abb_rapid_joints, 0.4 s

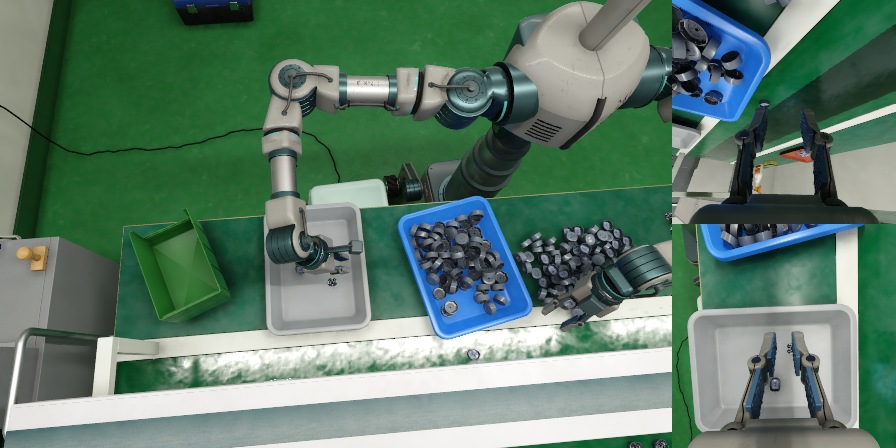R joints 82 106 -82 102 -59 85 -92, 303 -521 154, 3 47 -88, 100 -7 0, 18. L joints 82 19 -76 106 67 -80 29, 491 -65 148, 26 -34 -90, 81 59 0, 38. Torso joints 282. Base. Camera 513 -568 1079, -31 5 -95, 15 99 0
T_ROB_R: MoveAbsJ [82.4,105.7,-81.8,102.2,-59.4,85.0,-91.9], vmax, fine, tool0;
T_ROB_R: g_MoveTo 17.7;
T_ROB_L: MoveAbsJ [81.7,19.4,-76.0,105.6,66.8,-79.9,29.5], vmax, fine, tool0;
T_ROB_L: g_MoveTo 37.8;
Set_torso [281.8];
Set_base [0.0,0.0,0.0];

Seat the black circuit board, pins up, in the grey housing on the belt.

T_ROB_R: MoveAbsJ [81.1,102.3,-83.6,94.8,-59.7,84.3,-96.9], vmax, fine, tool0;
T_ROB_L: MoveAbsJ [77.6,16.8,-76.4,100.5,67.5,-68.0,11.6], vmax, fine, tool0;
